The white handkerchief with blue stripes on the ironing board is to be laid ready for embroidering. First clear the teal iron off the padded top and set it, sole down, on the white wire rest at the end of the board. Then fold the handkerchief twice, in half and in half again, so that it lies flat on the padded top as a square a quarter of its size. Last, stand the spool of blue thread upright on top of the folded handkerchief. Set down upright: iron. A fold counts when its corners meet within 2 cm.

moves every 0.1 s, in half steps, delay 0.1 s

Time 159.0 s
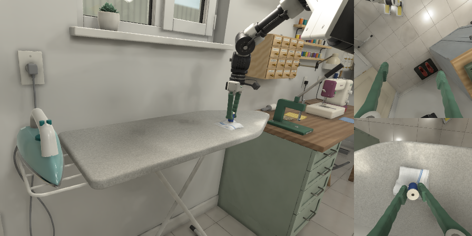C518 R570573504500600500442500419025e608444462 L470519212500600500490500400124e529422172

R500512500
R500512500
R500510500
R500512500
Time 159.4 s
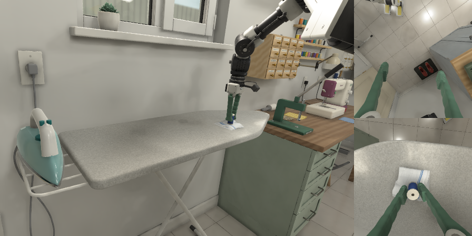C518 R570576504500600500442500419025e607445463 L470519212500600500490500400124e529422172

R500512500
R500512500
hold
R501500498
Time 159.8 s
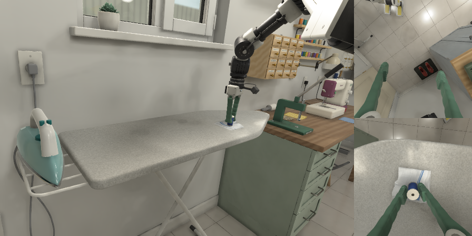C518 R570578504500600500442500419025e607447464 L470519212500600500490500400124e529422172

hold
hold
hold
hold
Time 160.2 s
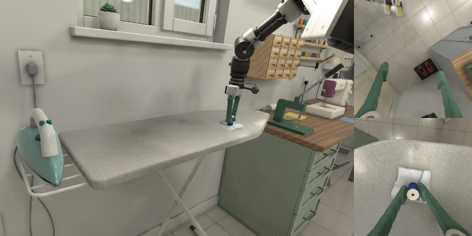C518 R570578504500600500442500419025e607447464 L470519212500600500490500400124e529422172

hold
hold
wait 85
R500500500500500500504
hold
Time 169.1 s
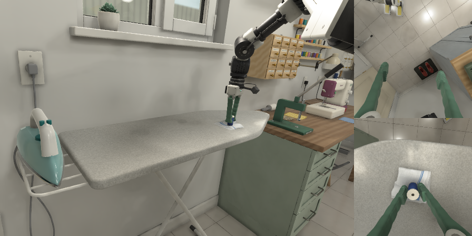C518 R570578504500600500442500419025e607447464 L470519212500600500490500400124e529422172

R500502500500500500510
R500502500500500500508
R500500500500500500515
R500498500
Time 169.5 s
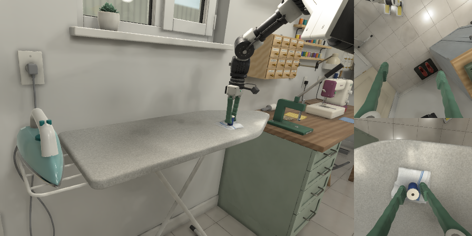C518 R570578504500600500442500419036e607447464 L470519212500600500490500400124e529422172

hold
R500498500
R500498500500500500510
R500494500
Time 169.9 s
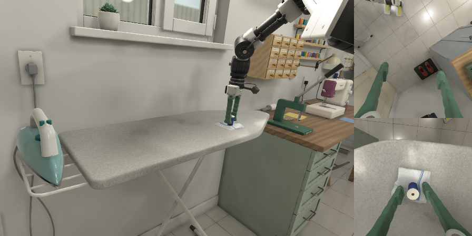C518 R570578504500600500442500419048e607446464 L470519212500600500490500400124e529422172

R500486500500500500504
R500470500
R500454500500500500505
R505442496
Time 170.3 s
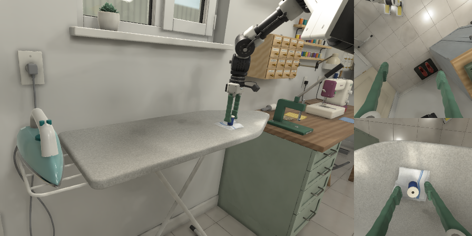C518 R570575504500600500442500419060e608444463 L470519212500600500490500400124e529422172

R511438485500500500514
R524440470
R540446456500500500521
R548450445
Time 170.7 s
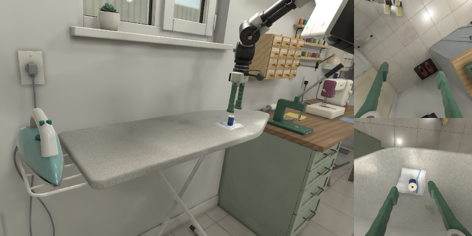C518 R572561500500600501442500419079e612434457 L470519212500600500490500400124e529422172

R552454442498500499513
R543464451
R529476466
R516490481
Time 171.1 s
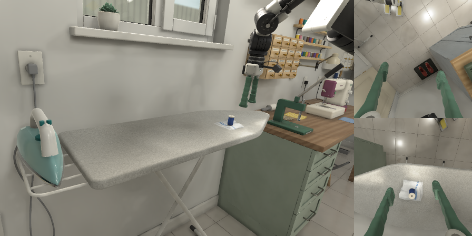C518 R581552490500600501442501419099e622423447 L470519212500600500491500400124e529422172

R506498494
hold
hold
hold
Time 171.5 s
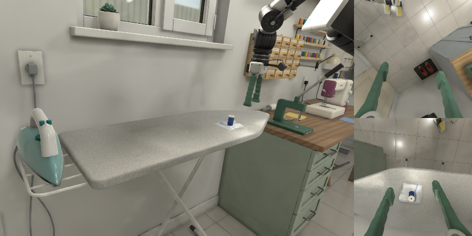C518 R584550487500600501442500419099e623421445 L470519212500600500490500400124e529422172

hold
R500500500
hold
hold
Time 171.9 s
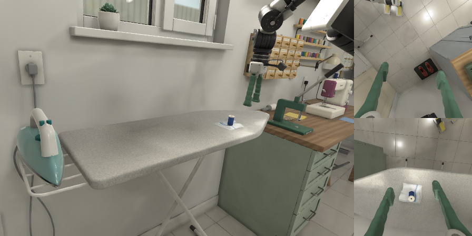C518 R584550487500600500442500419099e623421445 L470519212500600500490500400124e529422172

hold
hold
hold
hold
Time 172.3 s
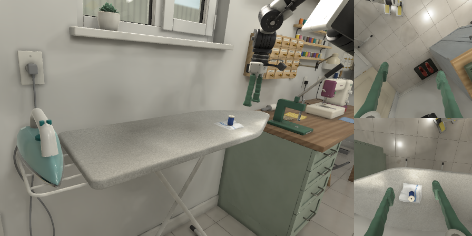C518 R584550487500600500442500419099e623421445 L470519212500600500490500400124e529422172

done
